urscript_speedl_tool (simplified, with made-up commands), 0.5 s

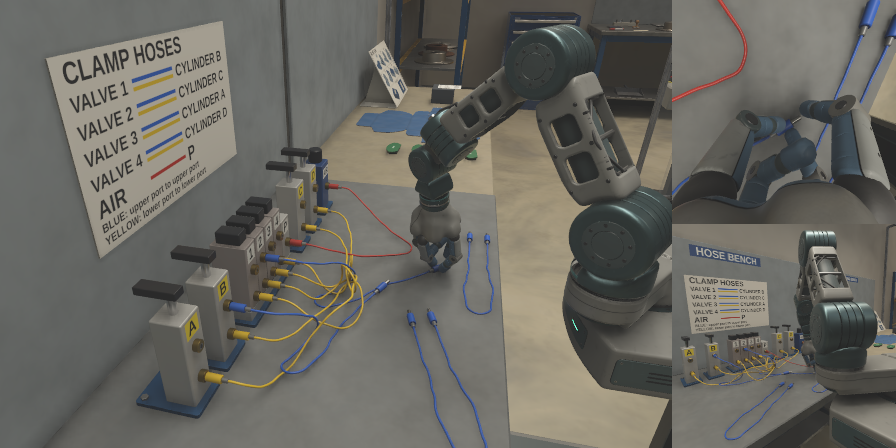R 220 584 927, 14 98 15, 71 0 -71, 6, tips 0 -10 156, 41 0 158, 0 15 159, 23 0 99. Base. Camera 606, 0 46 89, 100 1 0

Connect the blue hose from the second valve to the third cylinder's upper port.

speedl(in_tool([0.042, -0.079, 0.008, 0.16, 0.00, -0.78]), a=5)
rq_move(255)
set_thumb([0.000, -0.002, 0.005])
set_index([0.000, 0.000, 0.000])
set_middle([0.000, -0.008, -0.001])
set_ring([0.000, 0.000, 0.000])
set_base([0.000, 0.000, 0.000])
